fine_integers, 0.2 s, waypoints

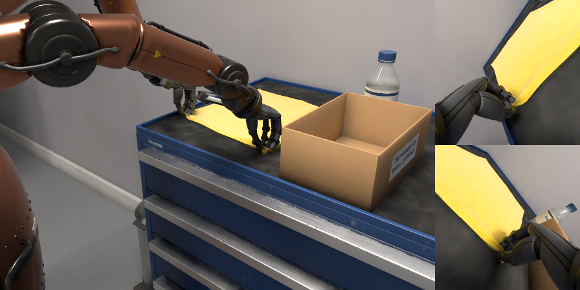R 646 207 904, 7 6 -100, 79 60 9, 5, tips 12 28 105, 18 46 106, 3 45 105, -10 45 103. L 481 423 904, 7 5 -100, -79 -60 -9, 5, tips 13 -28 105, 18 -45 105, 4 -45 105, -11 -46 103. Camera 502 -615 1293, 5 90 -43, 100 -6 -2
64628,20719,90417,13794,27751,1277,502,1164,2814,10498,1778,4633,10569,335,4520,10541,-1050,4493,10263,48083,42265,90401,-27440,13658,-650,497,1275,-2757,10497,1766,-4534,10525,351,-4494,10532,-1050,-4602,10254

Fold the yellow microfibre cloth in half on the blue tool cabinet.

64653,20712,90170,13805,27766,1218,0,1264,3014,10498,1778,4033,10569,335,4020,10541,-1050,3893,10263,48142,42360,90157,-27455,13668,-608,0,1287,-3401,10425,1763,-4102,10462,354,-4042,10474,-1050,-4002,10254
